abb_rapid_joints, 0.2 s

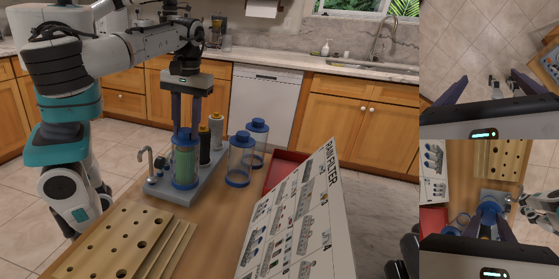R joints 130 83 -120 120 99 -96 168, 349 -388 205, 0 0 -100, -74 67 1, 43. L joints 118 48 -101 96 -70 98 -120, 460 252 295, 0 0 -100, 21 -98 0, 128. Torso joints 398. Base. Camera 163 -1021 536, 33 82 -47, 93 -35 5
T_ROB_R: MoveAbsJ [130.2,83.4,-120.5,119.8,98.8,-96.2,167.8], vmax, fine, tool0;
T_ROB_R: g_MoveTo 42.7;
T_ROB_L: MoveAbsJ [118.4,48.3,-101.0,96.5,-70.3,98.0,-120.1], vmax, fine, tool0;
T_ROB_L: g_MoveTo 128.0;
Set_torso [397.7];
Set_base [0.0,0.0,0.0];

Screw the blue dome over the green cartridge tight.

T_ROB_R: MoveAbsJ [130.0,83.0,-120.6,119.5,98.9,-96.2,167.9], vmax, fine, tool0;
T_ROB_R: g_MoveTo 57.7;
T_ROB_L: MoveAbsJ [118.4,48.2,-101.0,96.4,-70.3,98.0,-120.2], vmax, fine, tool0;
Set_base [-0.3,0.0,0.0];
